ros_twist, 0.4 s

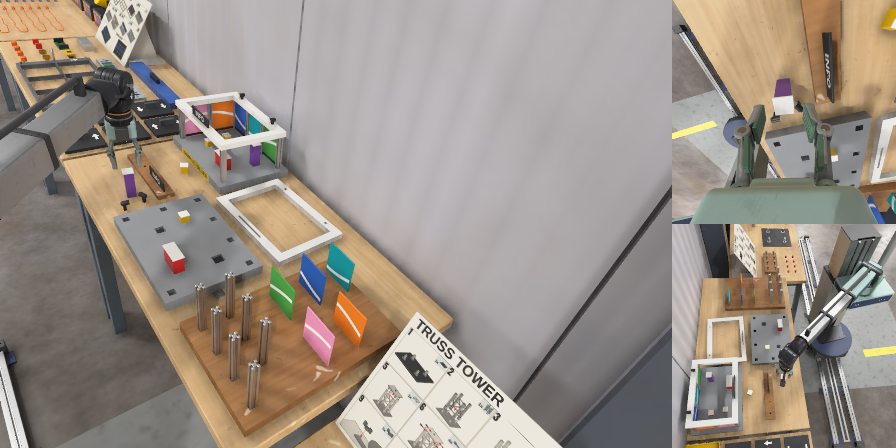R 495 -700 86, 0 0 -100, -43 -90 0, 49. Base. Camera -575 -186 805, 44 -66 -61, -75 -64 15

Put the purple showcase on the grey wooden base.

twist: {linear: {x: 0.000, y: 0.000, z: -0.023}, angular: {x: 0.00, y: 0.00, z: 0.11}}
gripper: {position: 0.049}
cmd_vel: {linear: {x: 0.000, y: 0.000}, angular: {z: 0.000}}
